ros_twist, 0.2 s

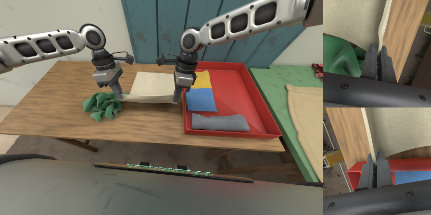R 380 -28 915, -26 13 -96, 96 6 -26, 3. L 374 204 915, -26 -14 -96, -97 -1 26, 4. Base. Head 5 58. Camera 109 6 1269, 53 5 -85, 9 -100 0

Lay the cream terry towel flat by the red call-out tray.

right_twist: {linear: {x: -0.088, y: -0.002, z: -0.098}, angular: {x: 0.00, y: 0.44, z: 0.01}}
right_gripper: {position: 0.003}
left_twist: {linear: {x: -0.088, y: -0.001, z: -0.099}, angular: {x: -0.04, y: 0.44, z: -0.03}}
left_gripper: {position: 0.006}
cmd_vel: {linear: {x: 0.000, y: 0.000}, angular: {z: 0.00}}
head: {pan: 0.00, tilt: 0.00}
